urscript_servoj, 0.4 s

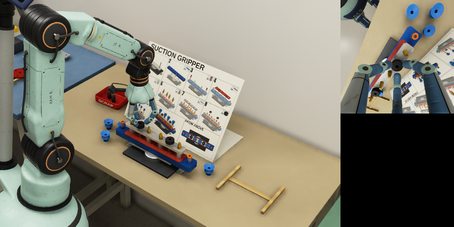R joints -5 -10 126 -1 54 -13, 301 28 983, 0 0 -100, 94 33 0, 27, tips 0 -22 146, 19 11 146, -19 11 146. Torso joints 191. Base. Camera -428 -1112 1966, 49 65 -58, 81 -59 2
servoj([-0.0926, -0.1758, 2.2022, -0.0209, 0.9348, -0.2321])
rq_move(206)
set_thumb([0.000, -0.022, 0.146])
set_index([0.019, 0.011, 0.146])
set_middle([-0.019, 0.011, 0.146])
set_torso([0.191])
set_base([0.000, 0.000, 0.0000])

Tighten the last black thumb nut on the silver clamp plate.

servoj([-0.0885, -0.1748, 2.2008, -0.0129, 0.9373, -1.2144])
rq_move(228)
set_thumb([0.000, -0.014, 0.144])
set_index([0.009, 0.006, 0.143])
set_middle([-0.010, 0.006, 0.143])
set_base([0.000, 0.000, -0.0001])
